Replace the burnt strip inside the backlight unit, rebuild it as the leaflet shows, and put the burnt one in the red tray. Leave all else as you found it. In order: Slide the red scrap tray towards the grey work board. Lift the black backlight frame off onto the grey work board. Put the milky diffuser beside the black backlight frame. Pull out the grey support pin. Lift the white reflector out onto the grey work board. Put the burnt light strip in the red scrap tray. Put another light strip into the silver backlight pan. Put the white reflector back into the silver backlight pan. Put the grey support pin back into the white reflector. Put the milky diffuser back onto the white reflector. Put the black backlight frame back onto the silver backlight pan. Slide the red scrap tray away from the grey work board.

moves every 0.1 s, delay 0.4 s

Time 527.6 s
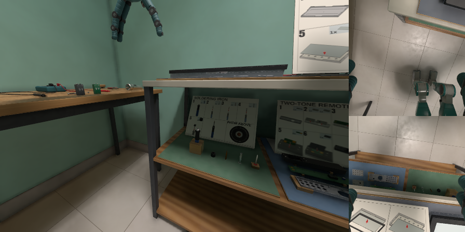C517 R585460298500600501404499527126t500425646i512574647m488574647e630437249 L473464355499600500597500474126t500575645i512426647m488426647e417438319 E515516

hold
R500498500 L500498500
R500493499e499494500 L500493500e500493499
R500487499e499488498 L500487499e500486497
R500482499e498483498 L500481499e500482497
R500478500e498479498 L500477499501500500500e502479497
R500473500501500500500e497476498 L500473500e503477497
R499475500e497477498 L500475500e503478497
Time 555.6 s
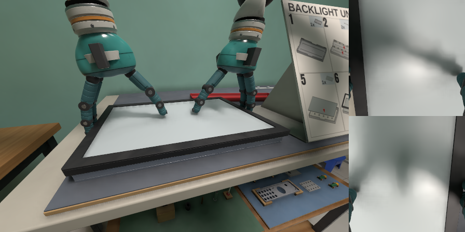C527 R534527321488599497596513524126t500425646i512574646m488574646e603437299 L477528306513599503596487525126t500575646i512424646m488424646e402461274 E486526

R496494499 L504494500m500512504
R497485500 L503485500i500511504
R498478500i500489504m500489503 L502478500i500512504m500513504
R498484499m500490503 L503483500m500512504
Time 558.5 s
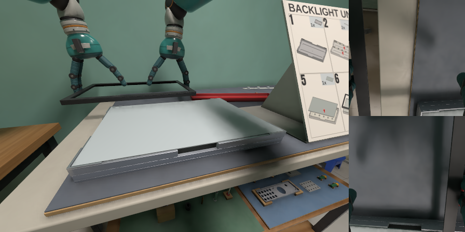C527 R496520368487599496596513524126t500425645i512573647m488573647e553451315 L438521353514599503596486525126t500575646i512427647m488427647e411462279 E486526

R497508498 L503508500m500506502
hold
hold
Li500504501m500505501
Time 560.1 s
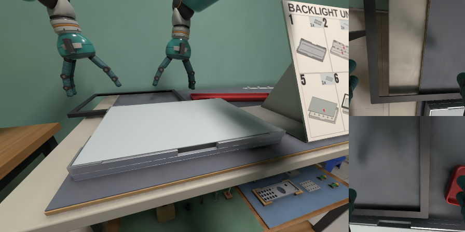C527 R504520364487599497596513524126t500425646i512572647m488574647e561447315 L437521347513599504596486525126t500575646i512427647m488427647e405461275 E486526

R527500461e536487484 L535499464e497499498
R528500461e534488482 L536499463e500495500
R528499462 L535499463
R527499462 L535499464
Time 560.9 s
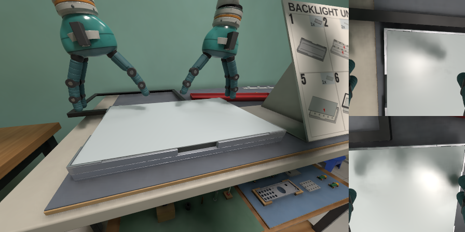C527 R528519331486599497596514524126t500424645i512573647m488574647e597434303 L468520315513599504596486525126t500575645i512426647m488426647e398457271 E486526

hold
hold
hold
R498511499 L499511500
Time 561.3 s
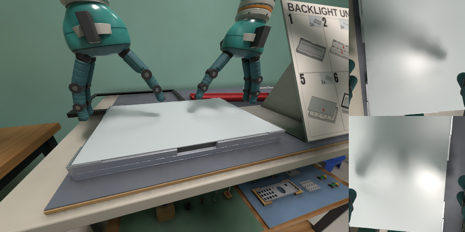C527 R535519322486599497596514524126t500424645i512573647m488574647e607434296 L476520306513599504596486525126t500575645i512426647m488426647e401456273 E486526

R496521498 L498521501
R496519498e492503507 L499519501
R498510500 L501510501
R497504499 L503505500
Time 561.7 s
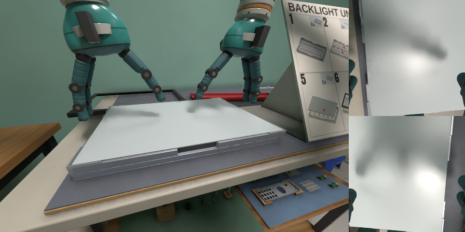C527 R535519322486599497596514524126t500424645i512573647m488574647e607434296 L476520306514599504596486525126t500575645i512426647m488426647e401457273 E486526

R496502498 L505502500
R495500499 L505500501
R495500499 L505500502
Rm500499500 L503500501
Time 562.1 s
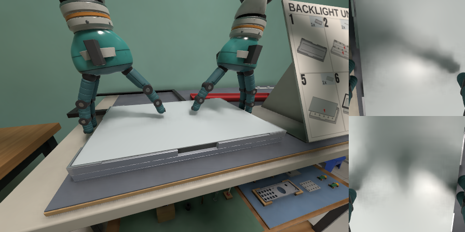C527 R533526321487599497596514524126t500424645i512573647m488574647e604436299 L476528306514599504596486525126t500575645i512426647m488426647e401460273 E486526

Li500501500
R498500500m500497501 Li500502500
Ri500496502m500496501 Li500503500
Lm500503501
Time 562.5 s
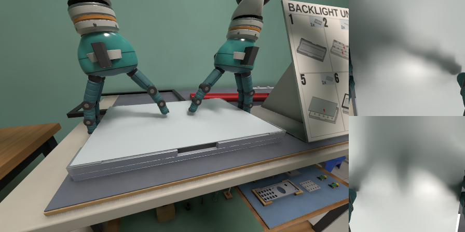C527 R532527320487599497596514524126t500424645i512576646m488576646e602436300 L478528307513599504596486525126t500575645i512424646m488424646e403461274 E486526

R499498500i500495502m500495502 L501498500i500503501
R499495500i500494502m500494502 L501495500m500504501
R498487500i500494502 L500487500i500503502
R498481500m500494502 L500481500i500504502
R498485499i500494502 L501486500m500504502
Ri500494503m500494503 L501495500
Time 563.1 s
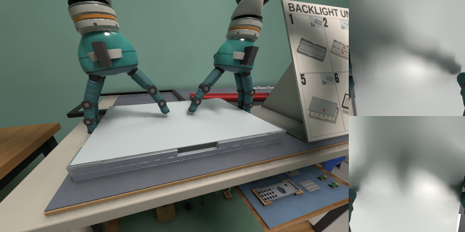C527 R532526321487599497596514524126t500424645i512576646m488576645e602436300 L478527307514599504596486525126t500575645i512425646m488424646e403461274 E486526

L501499500
Ri500494503 Li500504502m500505502
Ri500493503m500493503
Li500505502m500506502
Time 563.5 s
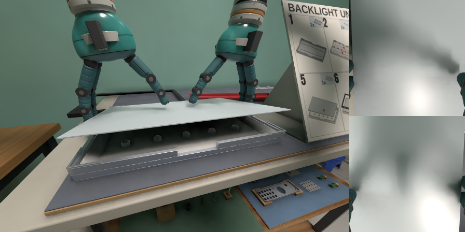C527 R531521320487599497596514524126t500424645i512575646m488575646e604434298 L478522307514599504596486525126t500575645i512425646m488425646e403458274 E486526

Rm500493503
Ri500493502
R498500500i500492502m500492502
R498504500 L502504500
R498508499m500492502 L502509500m500506502
R498510499 L502511500
R498510500m500493503 L502511500
R498509500 L502509500i500505501
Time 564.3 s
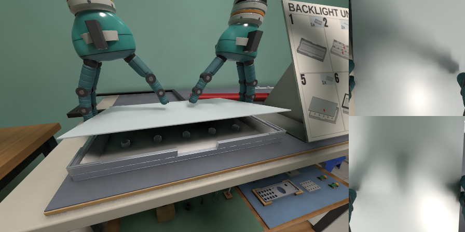C527 R532521321487599497596513524126t500425645i512575646m488575647e604434298 L478522307513599504596486525126t500575645i512426647m488425646e403458274 E486526

R498506500 L502506500
R498503499i500493503 L502503500
Li500505502m500506503
Lm500507503
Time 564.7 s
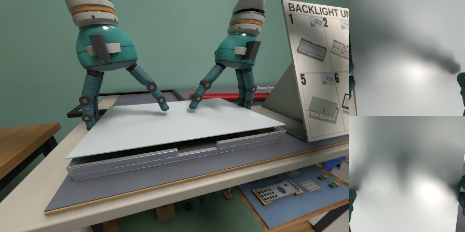C527 R532525321487599497596513524126t500425645i512574646m488574646e603436299 L478526307513599504596486525126t500575645i512425647m488425646e403461274 E486526

hold
hold
R497500500 L503501501i500506503
hold
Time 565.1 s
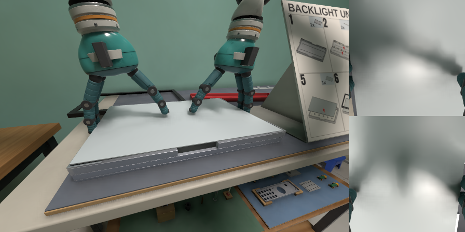C527 R532527321487599497596513524126t500425645i512574647m488574647e603437300 L478528307513599504596487525126t500575645i512425646m488425646e403461275 E486526

R498499500 L503499501m500508503
R498498500 L503498501
R498497500 L503498501
R497495500 L503496501i500507502m500509503
R497488499 L503488500i500508502
R498482499e501491495 L502482500e500487499
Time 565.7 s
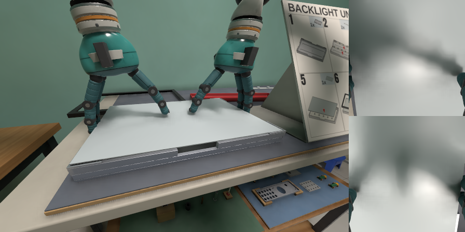C527 R532527321487599497596513524126t500425645i512574647m488574647e603437300 L478528307513599503596487525126t500575645i512425646m488425646e403461275 E486526

R497487499 L503486500m500509503
R497495499 Li500507503
Ri500492503
Rm500492503
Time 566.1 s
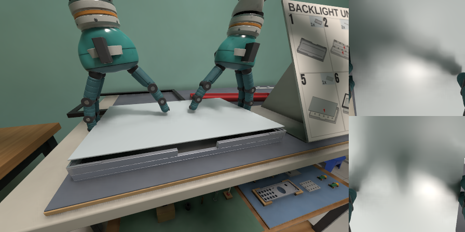C527 R532524321487599497596513524126t500425645i512574647m488574646e603436299 L479525307513599503596487525126t500575645i512426646m488425646e403460274 E486526

hold
hold
R482499515i500491503 L487498516m500509503
R466499531 L471498531
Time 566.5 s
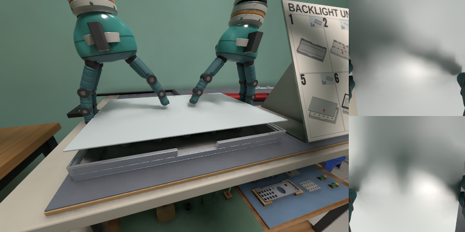C527 R532521321487599497596513524126t500425645i512575647m488574646e604434298 L478522307513599503596487525126t500575645i512426646m488426646e403458274 E486526

R458500536m500491503 L463500537
R458499536e455504521 L463500537
R459499535 L465499537
R459498535 L465498537
R458499536 L464499537
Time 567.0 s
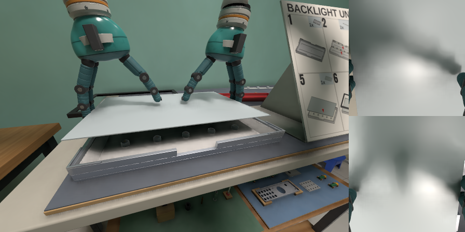C527 R525521327487599497596513524126t500425645i512574647m488574647e596435303 L472522313513599503596486525126t500575645i512426647m488426647e401458273 E486526

R458499536i500492502 L464500536
R458499535 L465499536
R460499534m500493502 L466499535
R464499529 L471499531502500500500
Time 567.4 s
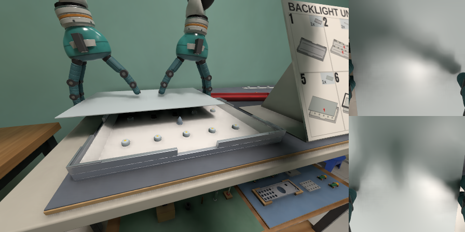C527 R509521343487599496596513524126t500425645i512574647m488573647e578438311 L455522329513599503596486525126t500575645i512426647m488426647e398459271 E486526

R469499524i500494502m500494502 L477499526i500506502
R473500521 L481500523
R481510513i500495502m500495502 L488510515m500507503
R490523504 L498522506
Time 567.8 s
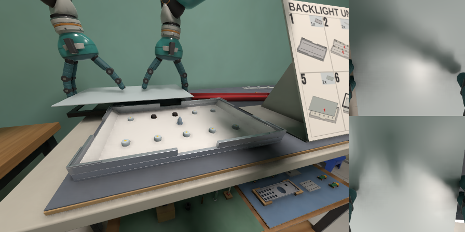C527 R493521359487599496596513524126t500425645i512572647m488573647e557447315 L438522345514599503596486525126t500575645i512427647m488427647e402461274 E486526

R496522500 L503523502
R497514499 L504514501i500505502
R497506498i500494503m500494502 L504506500
R497502498 L503502500i500505501m500507502
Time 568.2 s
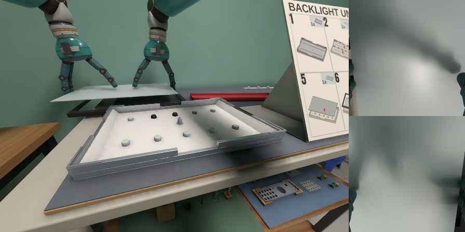C527 R483523368487599496596513524126t500425645i512573647m488573647e538456313 L429524354513599504596486525126t500575645i512427647m488427647e408463278 E486526

hold
hold
R504500500 L494500498i500504501m500506502
R510497502 L485496496
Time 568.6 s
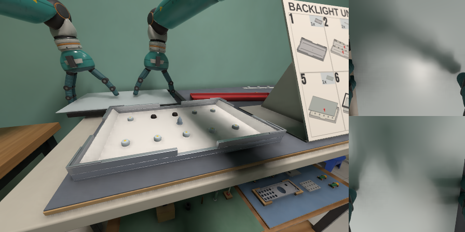C527 R482530368487599497596513524126t500425645i512574646m488574647e537460313 L428531354513599504596486525126t500575645i512426647m488426647e409467278 E486526

R512481503 L484480496i500500501m500503501
R512466501501500500500t500504500i500499498m500498499 L492466495500501500500t500496500i500503499m500501498
R518474491501500499500t500512500i500493498m500492498e528469502 L514474490500504501500t500488500i500510499m500507498
R526491480500500498500t500512500e540473502 L536492483499508503500t500488500i500509499m500507498
